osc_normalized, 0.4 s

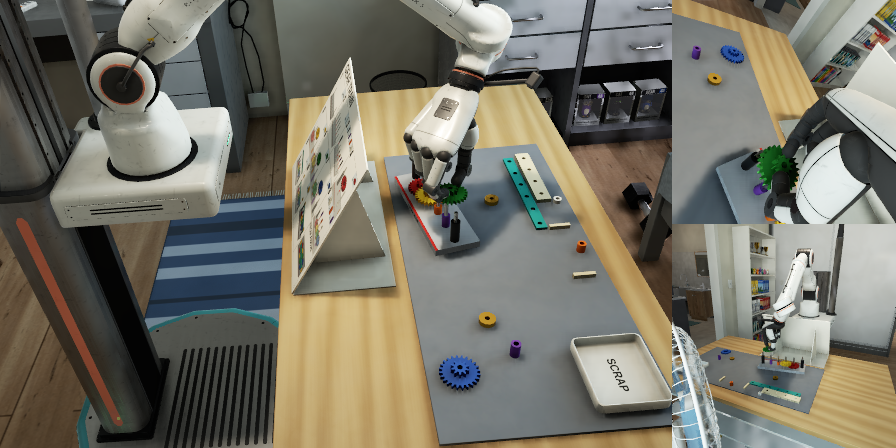R 613 -68 112, 1 -1 -100, -68 -74 0, 11, tips 24 43 154, 25 87 156, 9 64 89, -14 60 80, -31 59 72. Base. Camera 427 -1044 842, -2 78 -63, 100 -3 -7

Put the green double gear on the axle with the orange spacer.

[-0.065, 0.304, -0.119, -0.001, 0.012, -0.102, 1.00, 0.000, 0.000, 0.000, 0.000, 0.000, 0.000, 0.000, 0.000, 0.000, 0.000, 0.000, 0.000, 0.000, 0.000, 0.000, 0.000, 0.000, 0.000]
